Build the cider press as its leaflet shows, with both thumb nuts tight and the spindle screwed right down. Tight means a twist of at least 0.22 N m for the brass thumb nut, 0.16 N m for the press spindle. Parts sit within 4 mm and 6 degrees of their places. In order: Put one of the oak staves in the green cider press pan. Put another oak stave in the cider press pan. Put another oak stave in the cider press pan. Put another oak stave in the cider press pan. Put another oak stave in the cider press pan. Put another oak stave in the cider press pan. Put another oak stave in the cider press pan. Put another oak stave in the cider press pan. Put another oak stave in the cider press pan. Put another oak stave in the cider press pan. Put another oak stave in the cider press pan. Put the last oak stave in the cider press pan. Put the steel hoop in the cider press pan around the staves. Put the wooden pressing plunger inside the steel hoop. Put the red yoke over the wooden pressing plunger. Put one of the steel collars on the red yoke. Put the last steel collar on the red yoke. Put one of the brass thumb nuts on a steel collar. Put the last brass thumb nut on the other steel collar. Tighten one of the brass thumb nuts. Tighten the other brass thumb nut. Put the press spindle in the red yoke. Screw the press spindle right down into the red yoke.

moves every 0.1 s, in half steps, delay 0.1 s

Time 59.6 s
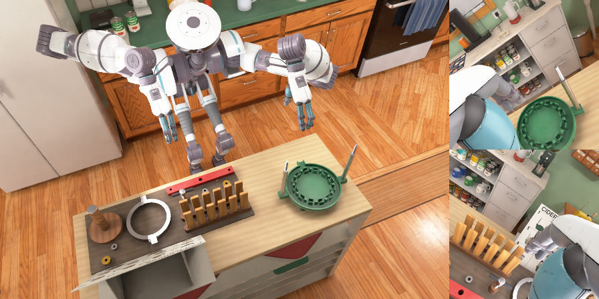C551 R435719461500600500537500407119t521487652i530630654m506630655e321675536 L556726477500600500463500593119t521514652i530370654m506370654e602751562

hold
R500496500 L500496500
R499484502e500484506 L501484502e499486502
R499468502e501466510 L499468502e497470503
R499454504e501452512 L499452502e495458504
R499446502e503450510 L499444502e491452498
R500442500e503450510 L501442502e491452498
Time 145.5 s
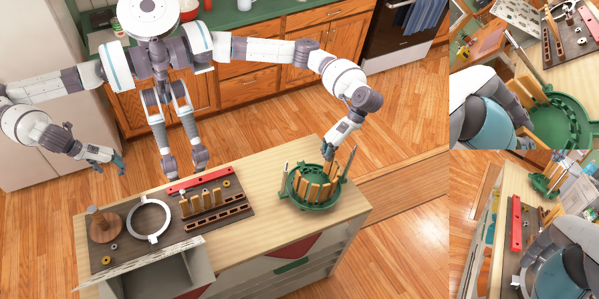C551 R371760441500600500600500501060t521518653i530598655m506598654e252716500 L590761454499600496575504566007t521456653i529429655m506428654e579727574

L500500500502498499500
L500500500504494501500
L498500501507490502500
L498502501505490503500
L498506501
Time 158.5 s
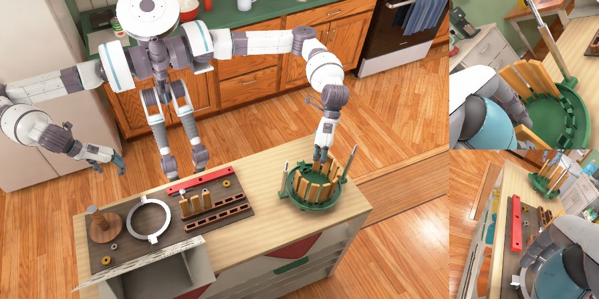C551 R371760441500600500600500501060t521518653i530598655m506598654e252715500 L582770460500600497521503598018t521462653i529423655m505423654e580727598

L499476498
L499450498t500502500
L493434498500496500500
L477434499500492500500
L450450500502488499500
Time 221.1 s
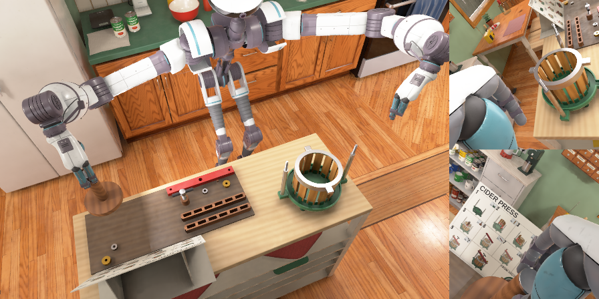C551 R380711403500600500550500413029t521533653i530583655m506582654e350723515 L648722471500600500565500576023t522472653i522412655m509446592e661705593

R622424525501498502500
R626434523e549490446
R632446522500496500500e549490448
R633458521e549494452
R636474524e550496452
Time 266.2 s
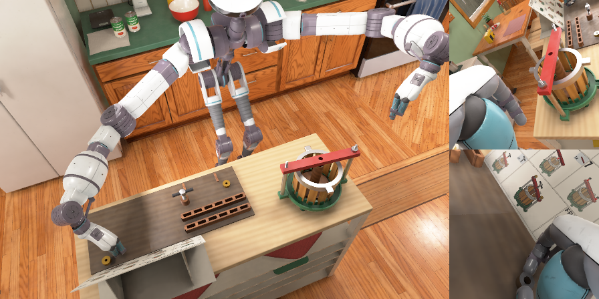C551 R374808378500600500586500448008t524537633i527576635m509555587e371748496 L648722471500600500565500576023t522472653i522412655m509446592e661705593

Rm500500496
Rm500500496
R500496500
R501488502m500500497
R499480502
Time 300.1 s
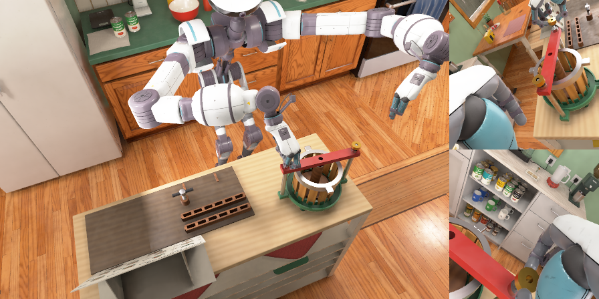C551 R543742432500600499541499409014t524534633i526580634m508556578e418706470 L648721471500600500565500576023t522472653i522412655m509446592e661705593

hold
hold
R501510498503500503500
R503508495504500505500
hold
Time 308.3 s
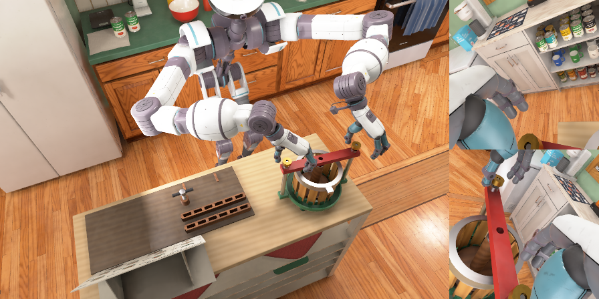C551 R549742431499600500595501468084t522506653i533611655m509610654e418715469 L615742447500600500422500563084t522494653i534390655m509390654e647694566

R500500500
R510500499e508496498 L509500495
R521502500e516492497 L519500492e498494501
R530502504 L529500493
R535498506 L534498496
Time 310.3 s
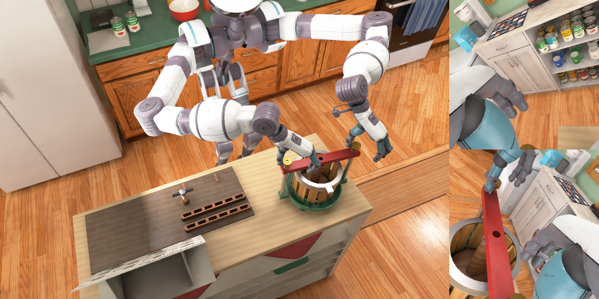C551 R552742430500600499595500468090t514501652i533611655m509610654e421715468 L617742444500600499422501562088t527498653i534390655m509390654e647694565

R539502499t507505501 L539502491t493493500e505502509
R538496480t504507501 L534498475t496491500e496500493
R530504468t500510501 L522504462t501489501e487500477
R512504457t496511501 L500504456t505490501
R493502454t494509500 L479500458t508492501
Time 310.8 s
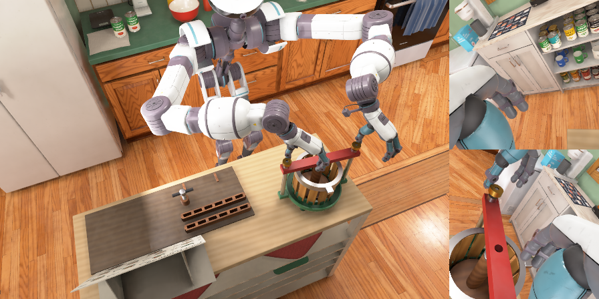C551 R560742431499600500595501468090t530501653i533611655m509610654e429713467 L625742443500600500422500563086t513497652i534390655m509390654e647695566

R472504462t492504500 L462500471t510496501
R460506476t490498499 L452500487
R453506495t488492499 L450502506t511509501
R451506512t487485499 L457504523t511517501
R462504526t491480500 L471508538t510525501e513498521
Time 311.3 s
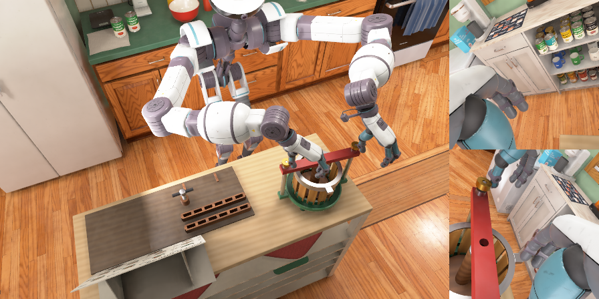C551 R557742424499600500594501467066t524524653i533611655m509610654e427714467 L620742437499600500422499563063t518473652i534390655m509390654e644694561

R480502539t498479499 L494504543t503524500e517496530
R508496541t502487499 L521500537t497517499
R526498532t505496500e510490499 L540502522t495505499
R539502511t506503501 L544508500t494496500
R538504493t506507502 L535508484t494492500
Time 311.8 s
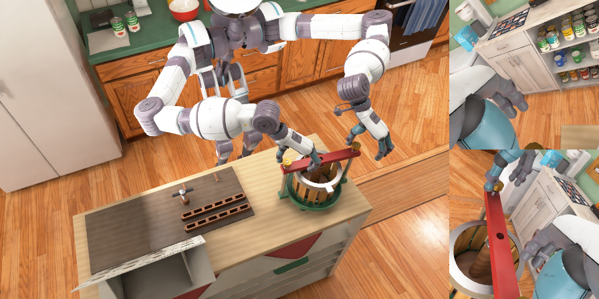C551 R553742432500600500595500468091t515499652i533611655m509610654e422714468 L619742446500600500422501562093t527503653i534390655m509390654e648694567

R533506478t504510501 L523508470t496488501
R525504464t500511501 L511504459t501488501
R510506455t496513501 L493502456t506489501
R488506451t493510500 L477502459t510490502
R469508459t491507500 L460502470t512495501
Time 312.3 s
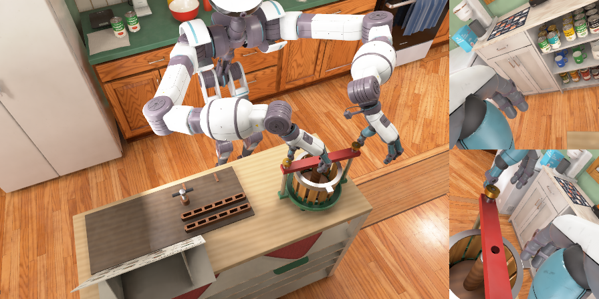C551 R561742429499600500594501467085t532505653i533611655m509610654e430713466 L626743441500600500422500563083t511493652i534390655m509390654e647695565

R457508473t488500500 L450502487t512502501
R453508497t488493500 L450502508t513509501
R456506515t489485500e456504507 L458502529t511518501
R470504532t496480499e462500507 L479502542t505522500e511494524
R487500541t500484499 L503500547t498519499
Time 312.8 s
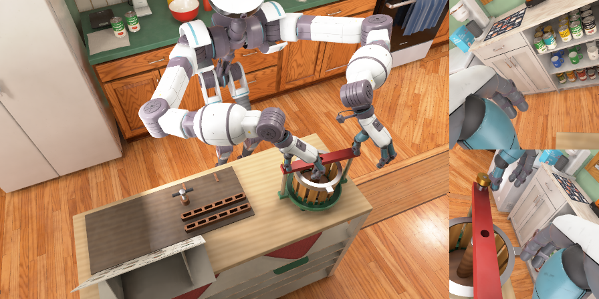C551 R553743424499600500595501467073t515517653i533611655m509610654e424714467 L617743438500600500422499563072t529482654i534390655m509390654e645695561

R514496540t502489499 L525494534t497512499
R529502527t504494500 L533502520t496506499
R527504513t506499500 L522504504t494497500
Rt507503501 L510504497t494493501
Rt505507501 Lt495491501
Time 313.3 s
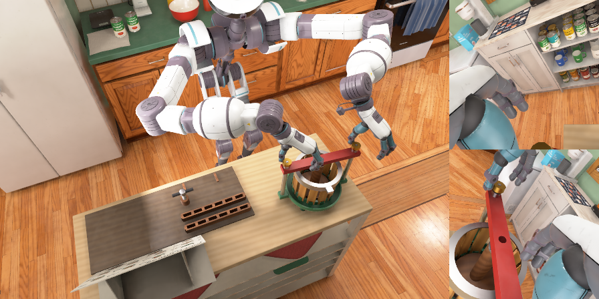C551 R555742432499600500595501468094t518496652i533611655m509610654e423714468 L621743446500600500422500562093t525503652i534390655m509390654e648695568

Rt502508501 Lt497491501
R501502498t501509501 Lt499491501
R509502495t500509501 L508502493t500491500
R522502491t500510501 L520504484t501491500
R532500482t499510501 L525504472t503491500
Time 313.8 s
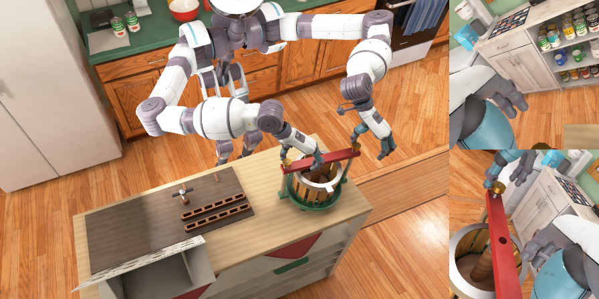C551 R556742432500600500595500468090t523500653i533611655m509610654e424714467 L621743446500600500422500562087t518497653i534390655m509390654e648695568

R529502471t497511500 L520502461t505491501
R515504460t494509500 L504502457t508492501
R493508454t492505499e506500498 L484502459t510494501e480492468
R473506458t492501500e490500501 L464502469t511498501e478488467
R462502470t492497500e476502505 L453502481t512504501
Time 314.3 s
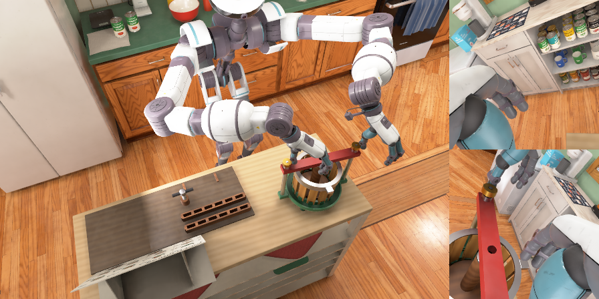C551 R562742427499600500595501468076t526514653i533611655m509610654e430714466 L625743439499600500422499563075t515485653i534390655m509390654e646695563

R456502486t493491500e466504506 L449502498t510510501
R456500505t497487500e460506506 L458500519t506515501
R463504523t500487499e462510505 L476502538t500511500
R482496537t503491499e467500508 L498494542t495505499
R501494539t504495500 L518494539t494501499
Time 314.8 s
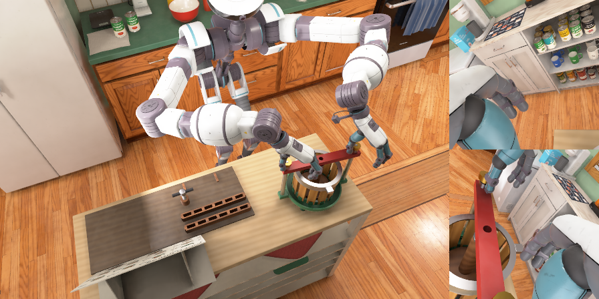C551 R551744425500600500595500468083t516507653i533611655m509610654e422715467 L615744440500600500422500563083t528493654i534390655m509390654e644695561

R516502535t504500500 L527502529t494500499
R528510525t504503501 L537510518t494497500
R539504511t503505501 L543504498t496496500
R543500496 L541502482t498495501
R540502480t501509501 L530502468t500495501
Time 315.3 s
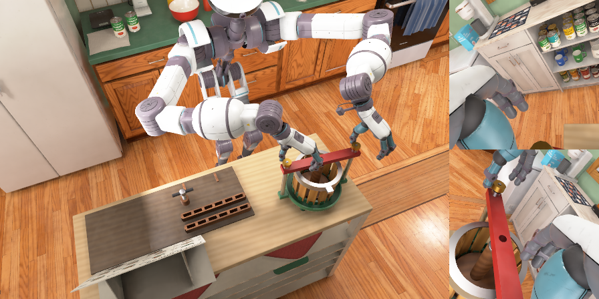C551 R555743432500600500595500468091t522499653i533611655m509610654e423714467 L622743446500600500422500562087t519498653i534390655m509390654e649694568

R527500465t498510501 L513502459t502494501
R510502455t495509500 L497504453t504494501
R488500453t493505500 L477504459t506495501
R472502460t492501499e486498502 L462504470t508498500
R460502472t492497499 L452502487t509503500e483490478
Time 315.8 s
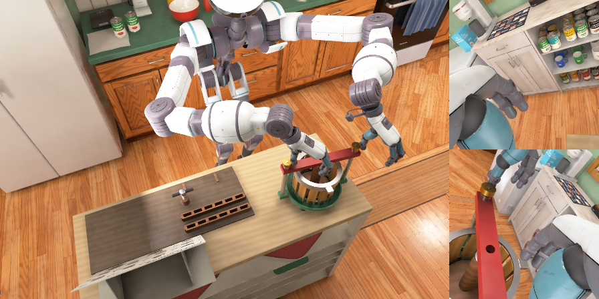C551 R562743426499600500595501467077t526513654i533611655m509610654e431714466 L626743438500600500422500563078t515488653i534390655m509390654e646695563

R453502491t494492499 L447500505t509509500
R455500509t497489500 L453498524t506514500
R462498526t500489500 L470498538t500514499
R480498537t502493500 L494498543t498509499
R499500540t504499500 L516502539t496502500
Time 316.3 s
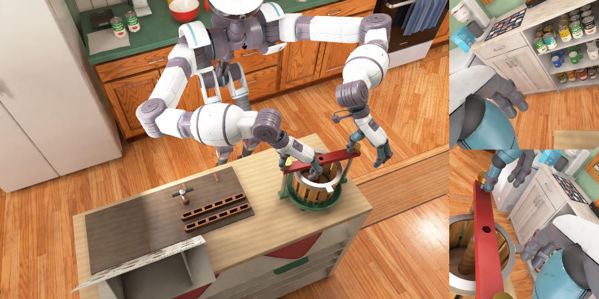C551 R551743424500600500595500468084t517507653i533611655m509610654e422715468 L615743440500600500422500562084t526494653i534390655m509390654e644694561

R517504537 L529504527t496498500
R531504526 L537502512e513500523
R539502511t503504500 L539500497t497496500e506496513
R543498496t502506501 L537500483t499494501
R538500480t501508501e538494493 L530504468
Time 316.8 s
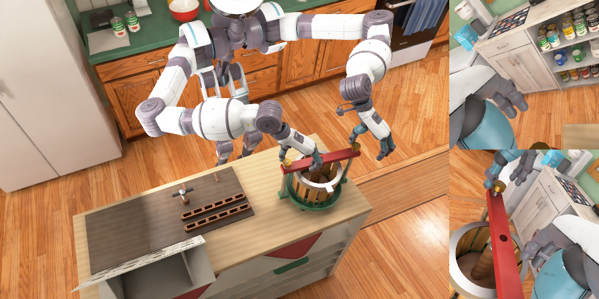C551 R555743433500600500595500468090t522500653i533611655m509610654e423715467 L621743446500600500422500562089t520499652i534390655m509390654e649694568

R530502466t498509501e532496495 L516504456t503492501
R512506455t495508500e522496498 L499504452t506491501
R492502452 L478502454t509493501
R473502458t491502500 L461502468t510497501
R459506473t492497500 L450506486t510503501
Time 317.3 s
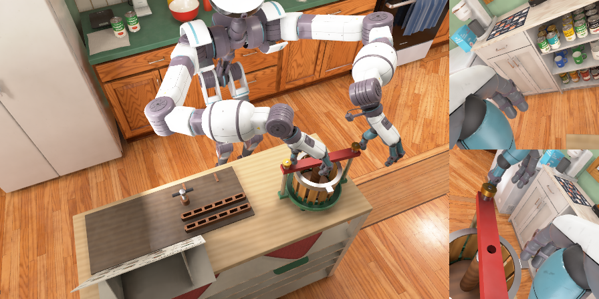C551 R562743426499600500595501467078t526512654i533611655m509610654e431713466 L625743438500600500422500563077t516488653i534390655m509390654e646694563

R455500490t492491499 L451502502t508508500
R452500508t492484499 L458500521t504511500
R459500525t497481499 L473496535t500511499
R476500540t501483499 L492494542t496506500
R479498544t505505500i500498500m500497500 L497498545t495496500i500503500m500503500
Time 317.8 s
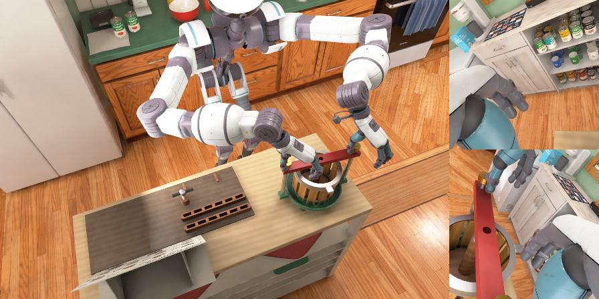C551 R552743425499600500595501468082t515508653i533611655m509610654e423715468 L615744439500600500422500563083t527493654i534390655m509390654e644694561

R461498537t505512501i500495500m500493500e448494513 L476504545t495490500i500507500m500507500
R448498522t505513501i500492500m500490500e444496514 L463504536t498488500i500510500m500510500
R463498509t503510500i500490500m500489500 L468500518t499490500i500511500m500511500e499492502
Rt501510500i500489500m500489500 L485498505t500490500i500511500m500511500
R502498499t500509500i500489500m500490500 Lt500491500i500510500m500510500
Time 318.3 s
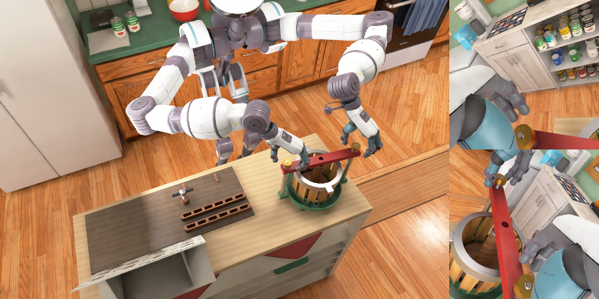C551 R544743433500600499595500468066t521515653i533603655m509601654e412715470 L610744449500600499422501562064t522484654i533400655m509400654e647694566

Rt500502500i500496500m500495500 Lt500498500i500505500m500505500
Rt500502500i500496500m500495500 Lt500498500i500505500m500504500
Rt500502500i500494500m500495500 Lt500497500i500505500m500504500
Rt500503500 Li500505500m500504500
Rt500504500i500494500m500495500 Lt500495500i500505500m500504500
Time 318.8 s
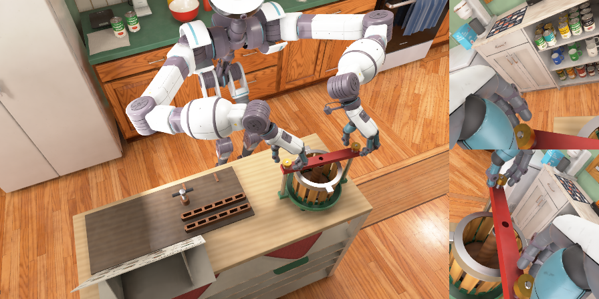C551 R544743433499600500595500468048t521523653i533592655m509590654e413715470 L610744449500600500422500562046t522477654i533411655m509410654e647693566

Rt500505500i500494500m500495500 Lt500495500i500505500m500504500
Ri500494500m500495500 Lt500495500i500505500m500504500
Rt500505500i500494500m500495500 Lt500495500i500505500m500504500
Rt500505500i500494500m500501500 Lt500495500i500505500m500504500
Rt500505500i500494500m500501500 Lt499495500i500505500m500504500
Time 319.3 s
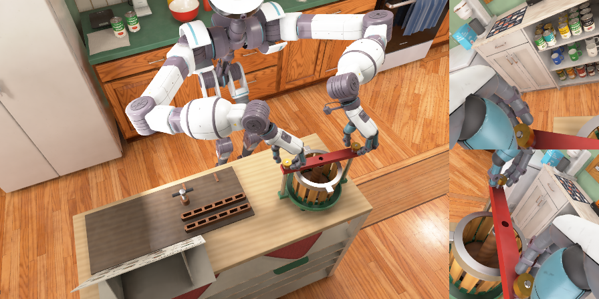C551 R544743433500600500595500468034t521529653i533582655m509583655e413715470 L610744449500600500422500562032t522470654i533418655m509416654e647693566

Rt500505500i500494500 Lt499494500i500503500m500504501
Rt500505500i500499499 Lt500496499m500501500
Rt500505500i500499499 Lt501486496i499507498m500505498
Rt500502500 Lt502478493i498511496m500509495
Rt500508498i499492499m500496499 Lt502478493i498511496m500510496
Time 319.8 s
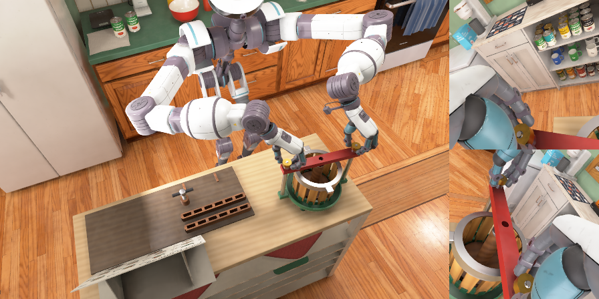C551 R544743433500600500595500468026t522535654i534579655m509584655e413715470 L610743449500600500422500562026t521466654i534421655m509419655e647693566

Rt501516495i499487497m500491497 Lt502477493i498512496m500511496
Rt501517495m500491497
Rt501518495i498487496m500491497
Lt503476493i498512497m499511496
hold
Rt502520494i498487496m499490497
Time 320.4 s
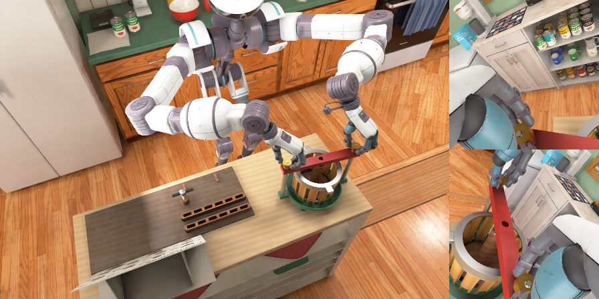C551 R544743433500600500595500468022t522537653i534577655m509582654e413715470 L610744449500600500422500562024t521465653i534422654m509420654e647693566

Rt502523492i498486495m499489496
Rt503525492i497484495m499488496
R498500499500504500500 L500500500500504500500t503475493i498512496m500511496
R499500498500530500500i497485495 L500498500500530500500t503475492m500512496
R499500498500562500500 L502498499500562500500t503474492e528516546
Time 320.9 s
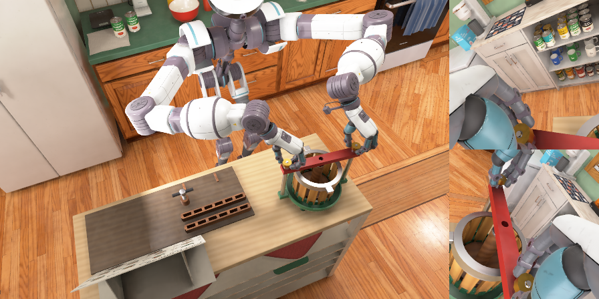C551 R544743433500600500594500466022t522537653i534576655m509582654e413715470 L610744449500600500423500564023t522465653i534423655m508420654e647693566

R501500498500584500500e508478500 L502498501500584500500t502474492i498512496m500512495
R501500496500590500500 L502498501498590501500e533518561
R500500494498592501500 L502498499499590502500
R498500494499590502500t510525492m500487495 L502498499499588502500e521528537
R500498494499588502500 L504498499499586502500
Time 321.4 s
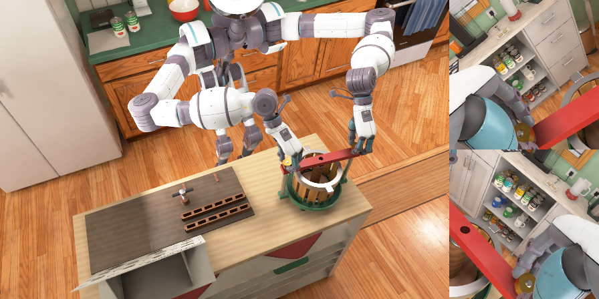C551 R545743433501600501549500413020t514538652i535574654m508583655e416710469 L610744449501600500484500599022t524464653i534423655m508420654e654698578

R498498492499580502500t514525492e568468490 L504498499499578502500
R494498493499554502500t517525492m499486494 L503496497499550502500
Lt498475492i498514496
Rt520526492i496490496m499485494
L499496498500500500500
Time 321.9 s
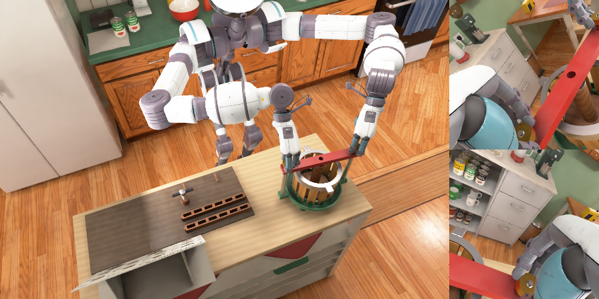C551 R545743433501600500508500400019t511538652i535572654m509583655e428705468 L610744449500600500528500596022t526464653i535423655m509421654e656703580

Rt522526492 Lt496475492m500510496
R492498494501510502500 L499498498500512500500
R492498494501516502500 L499498498500532500500
R492500494500522500500 L499498498500548500500
R488498495500524500500t497522492i497489496m500485495 L502498499500554500500
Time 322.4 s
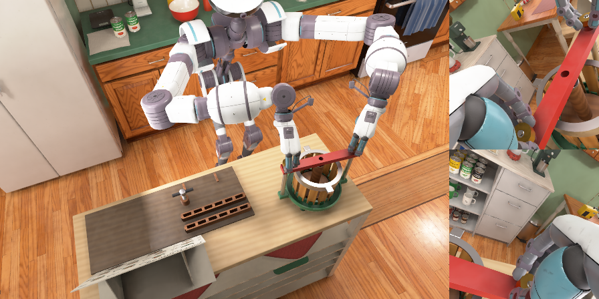C551 R546743432500600501503501400015t529542652i534571654m509583655e429705467 L610744449500600500541500591022t525464653i535423655m509421654e656705579

R485498500501520502500t491515495 L500498500500544500500t496475492
Rm500487496 L500498500500524500500
hold
Rt491513495
hold
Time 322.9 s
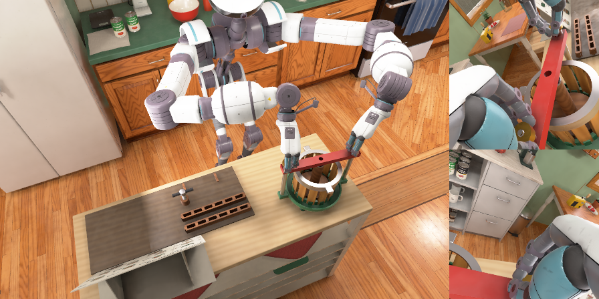C551 R546743432500600500493500400005t534550650i533568653m509582655e433705467 L611744449499600499562501578022t524463653i535422655m509420654e655709575

hold
L499498502502514499500
L499498502502534499500e491506476
Re494494502 L499498502499550498500t496477492i496514495m500512495
L499498502499556498500
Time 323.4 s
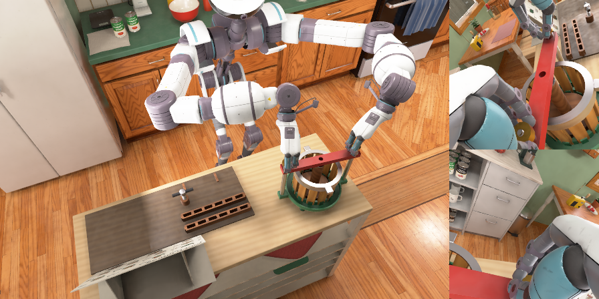C551 R546743432500600500493500400005t534550650i533568653m509582654e433705467 L611744448499600500573501569021t524463653i535422655m508420654e654709573

L499498502500544500500
R485498500500502500500 L497500505502524499500
R485498500 L497498505
Lt496479493i498516495
hold
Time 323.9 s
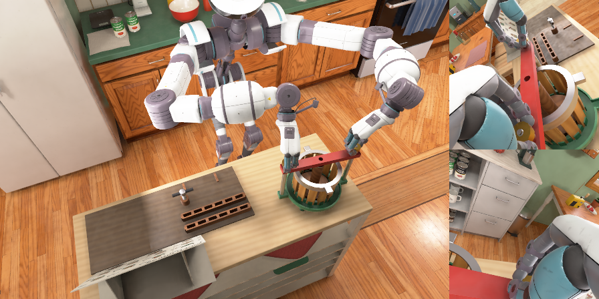C551 R546743432500600500492500400005t534549650i533567653m509582655e432704467 L611744448499600499587501550022t523462653i534421655m508420654e651711567

Lt497485495i498512496m501509497
Lt499496499i499503499m500503499
L497498505502494499500t500501500i499499500m500499500
L497498505502462499500
L495498506502428499500t500501500i499499500m500499500
L495496506499412498500t500501500e528472567
L497498503498414499500t500503500i499498500m500498500
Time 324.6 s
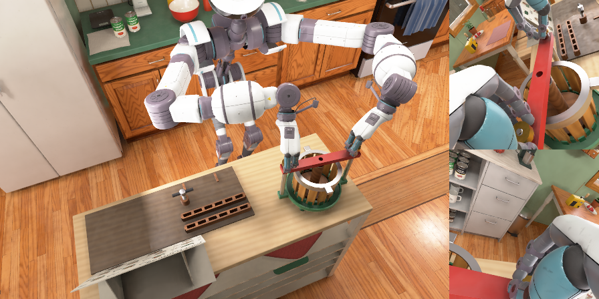C551 R546743432500600500492500400005t534549650i533567653m509582655e432704467 L611744449500600501567500575027t523464653i534418656m508416655e653710572

R485498500 L496496501498416499500t499507500i499493499m500495499e513462544
Re492502500 L496498501498416501500t499509500i499490498m501490499
L496494501498416499500i499491498m501491499e498458515
L494502502499414498500t499504500i500497499m501497500e493484492
L491490498499408498500i501501500m500502500e488510466
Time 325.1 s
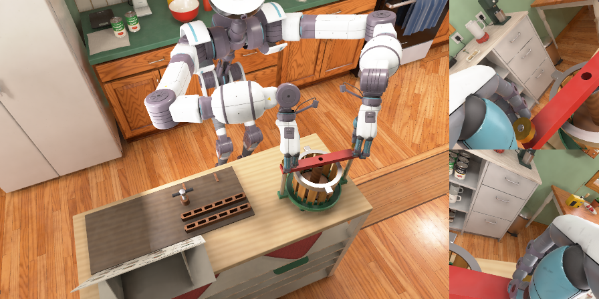C551 R546743432500600500492500400005t533549650i533567653m509582655e432704467 L611744449499600500500500600046t522473653i533407654m509406654e656702580

L492502500499402498500m500504501e482526445
L494498500499396498500t500501500i500502501e470502434
L493494498499398496500t500499500i500500501m500501500
L492498500501430496500t500496500i500503500m500503500
Li500505500m500505500
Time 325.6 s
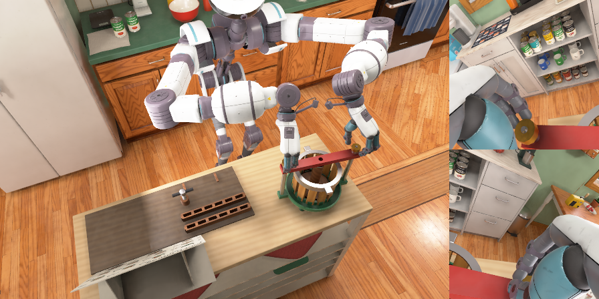C551 R546743432500600500492500400005t533549650i533567653m509582655e432704467 L611743449498600499426499567044t522474653i534409655m509410655e651702569

Lt500496500i500505500
Lt500497500i500505500m500505500
Lt500497500i500505500m500505500
Lt500497500i500505500m500505500
Lt500497500i499500500m500505500
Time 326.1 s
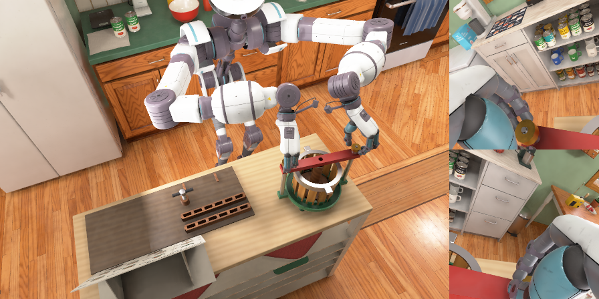C551 R546743432500600500492500400005t533549650i533567653m509581655e432704467 L611743449500600500422500563031t522468653i534416655m509417655e649701565

Lt500496500i500499500m500505500
Lm500505500
Lt499496500m500501500
Lt499496500
L494498500500506500500t499500500i500502500m500502499
L494498500500542500500t501492497i499507498m500507497e518502532
